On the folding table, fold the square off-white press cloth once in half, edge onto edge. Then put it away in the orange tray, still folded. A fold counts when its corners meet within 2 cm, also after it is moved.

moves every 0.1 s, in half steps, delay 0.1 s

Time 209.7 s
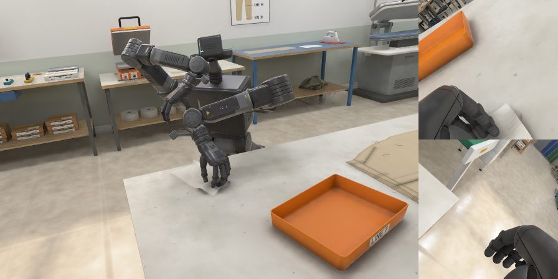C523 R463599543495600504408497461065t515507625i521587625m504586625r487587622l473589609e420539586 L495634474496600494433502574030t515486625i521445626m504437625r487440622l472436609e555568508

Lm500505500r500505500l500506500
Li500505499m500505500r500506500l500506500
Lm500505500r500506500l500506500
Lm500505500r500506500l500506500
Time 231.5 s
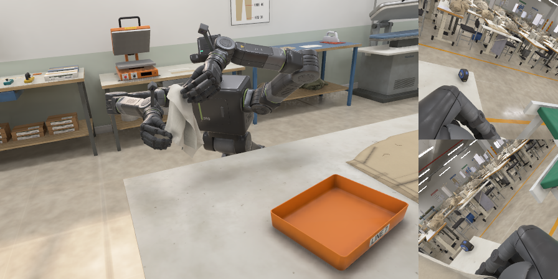C523 R464585464575522438436499423000t514540625i523548625m502548626r487547622l472549609e396586574 L480553464420550465460500591000t515468624i520456623m506454625r487453622l473451610e582551523

R489470514511498525500 L520504492501516504500
R486468515513498527500m503491495 L520508494501518504500
R484466517514498528500 L520510494499518504500
R486462517514498528500e522426521 L517512496499518506500
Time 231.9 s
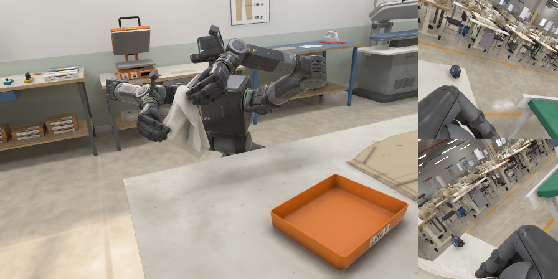C523 R462581466571538441438494422000t513540625i523548625m503547626r487547622l472549609e397572577 L484554462416548475470498595000t514468623i520456623m506454625r487453622l473451610e588557522

R486462517514496530500 L513516497499520506500
R488464516514496530500 L508518500499520504500
R486466517516498530500 L502520500499520504500
R486466517516498530500 L497520503499520504500
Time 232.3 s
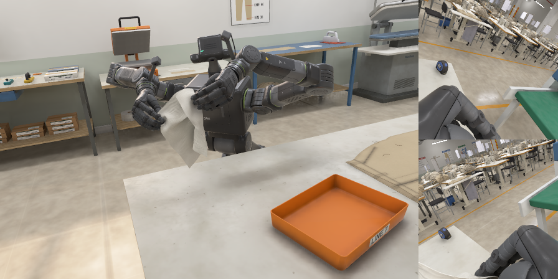C523 R459574469562558447441490420000t515541625i523548625m506548626r487547622l472549609e401559581 L487558461412545486484498599000t514468623i520456623m506454625r487453622l473451610e594564521

R488464518514496530500 L495522505501520504500
R488464516514496530500 L492522507501520504500e507518495
R488464516514498530500 L488522508499518506500
R488466518514498532500 L486522509499518506500
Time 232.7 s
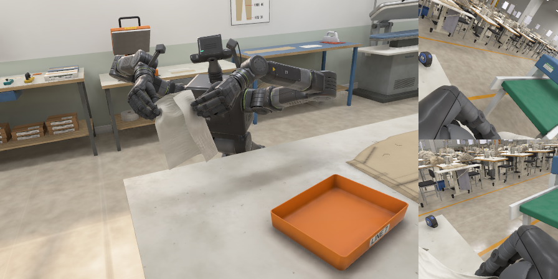C523 R455567473547577457446486417000t515541625i523548625m506548626r487547622l472549609e408551582 L486563462409541501500498600000t514468623i520456623m506454625r487453622l473451610e597570520

R488466518514496532500 L481524512499520504500
R486466515514496530500 L477520513499520504500
R488466516514498530500 L470520514499520504500
R488468516514498530500 L468520516501520504500
